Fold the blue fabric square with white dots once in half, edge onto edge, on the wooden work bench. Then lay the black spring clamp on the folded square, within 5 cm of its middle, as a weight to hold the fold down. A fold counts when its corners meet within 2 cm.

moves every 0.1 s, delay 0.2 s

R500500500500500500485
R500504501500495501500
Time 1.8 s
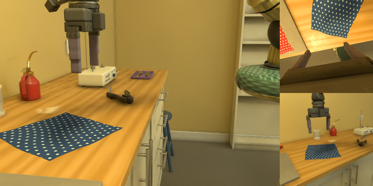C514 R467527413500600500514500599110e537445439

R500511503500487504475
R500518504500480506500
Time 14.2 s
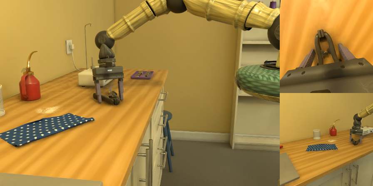C514 R468574517509598481410500456074e532480521

R501499500500500500460
R502498499500500500490
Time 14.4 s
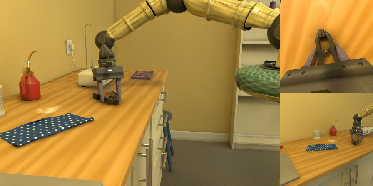C514 R468574517509598482410500456058e532480521

R500493501500500500490
R499487501500500500490
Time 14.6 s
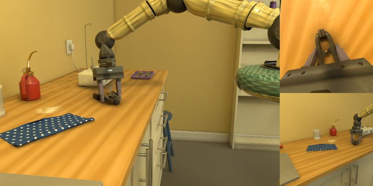C514 R468574516509598482410500456057e532480521

R498480498
R497475495
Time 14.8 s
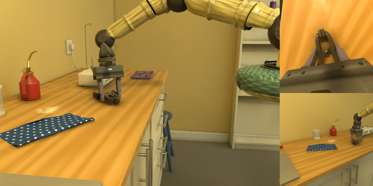C514 R468572517509598482410500456057e532479521

R497478495
R498483495
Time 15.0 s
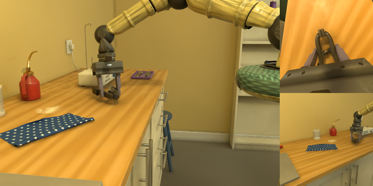C514 R467566516509598482410500456057e533476520

R499491497
R500496498
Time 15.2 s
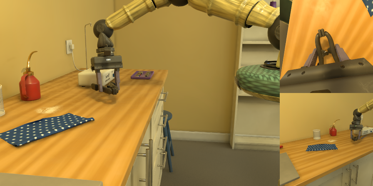C514 R467563515509598482410500456057e533474519

R500499499
hold
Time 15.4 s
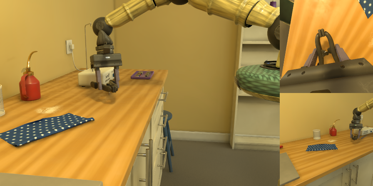C514 R466562515509598482410500456057e533473519

hold
R499500499
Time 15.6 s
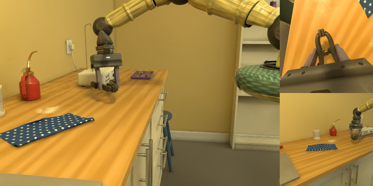C514 R467562515509598481410500456057e533473519

R495500491500503500500
R489499479500509500500e493502492
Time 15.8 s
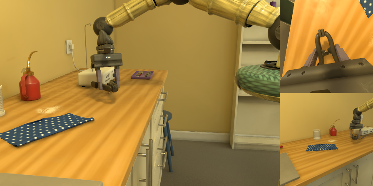C514 R467562515509598482410500456057e533473519

R482499468500514500500
R477499460500518500500
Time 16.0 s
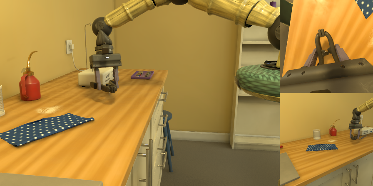C514 R464562510508598481408500462057e532474517

R475499455500521500500
R475499453500522500500
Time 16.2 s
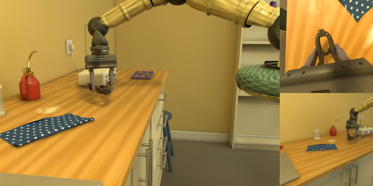C514 R459562501505598480403500475057e528474512

R475500455500522500500
R474499455500521501500
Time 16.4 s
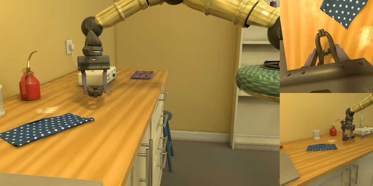C514 R454562491502598479400500491057e525474506

R474499454501521500500
R474499453501521500500
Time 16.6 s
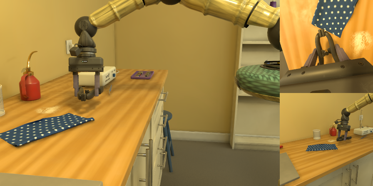C514 R448562481498598479400500508057e521474499

R476499452500521500500
R475499453500522501500
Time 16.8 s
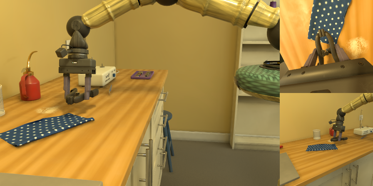C514 R442562470496598480403500524057e518476490

R475502458500520501500
R477507462500517500500
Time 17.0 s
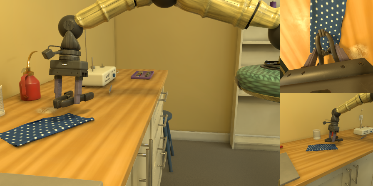C514 R437561459492598481408500540057e515479481

R482512470500512500500
R488519479500506501500
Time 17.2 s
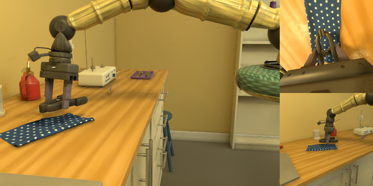C514 R432563450490598482414500552057e513484473

R494520487
R498516494500501500500
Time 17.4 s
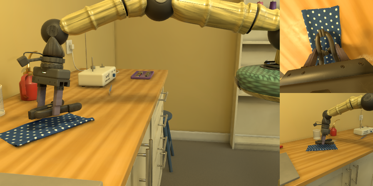C514 R429567445488598483417500556057e511491468

R499511497
R500509498
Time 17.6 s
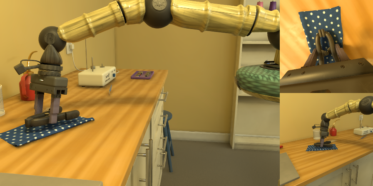C514 R428571444488598483418500557057e510495466

R500504498
hold
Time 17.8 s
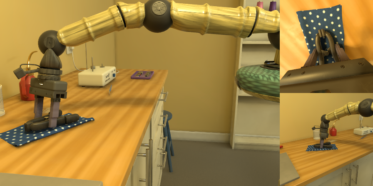C514 R428573444488598483418500557057e510497466

hold
hold
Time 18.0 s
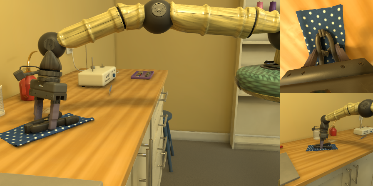C514 R428574443488598483418500557057e510497465

hold
R501499501
R501500501500500500514
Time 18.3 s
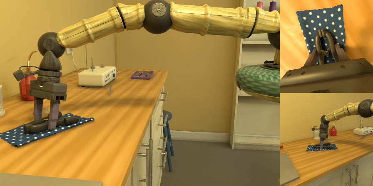C514 R428574443488598483418500557057e510497465

hold
hold
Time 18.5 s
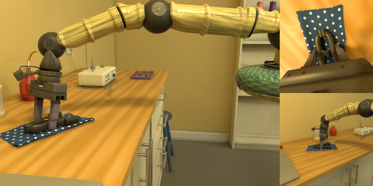C514 R428574443488598483418500557064e510497466

hold
R500498501
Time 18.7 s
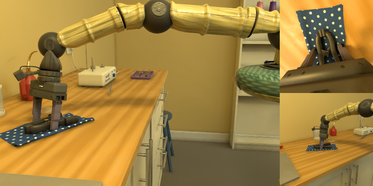C514 R428574443488598483417500557071e510497466

R501488502
R504477503
